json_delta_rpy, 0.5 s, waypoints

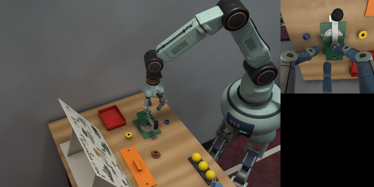R 366 -300 130, 0 1 -100, 56 -83 -1, 35, tips 0 -26 147, 22 13 146, -22 13 146. Base. Camera 1207 342 1118, -58 -49 -65, -65 76 0

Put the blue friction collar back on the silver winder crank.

{"arm": {"position": {"x": -67.4, "y": 35.5, "z": -47.0}, "rotation": {"roll": 0.1, "pitch": 0.2, "yaw": 2.8}, "grip": 0.26, "thumb": {"thumb_x": 0.0, "thumb_y": -0.3, "thumb_z": 0.1}, "index": {"index_x": 0.6, "index_y": 0.5, "index_z": 0.2}, "middle": {"middle_x": -0.7, "middle_y": 0.3, "middle_z": 0.2}}, "base": {"forward": -0.1, "left": 0.1, "turn_left": 0.0}}
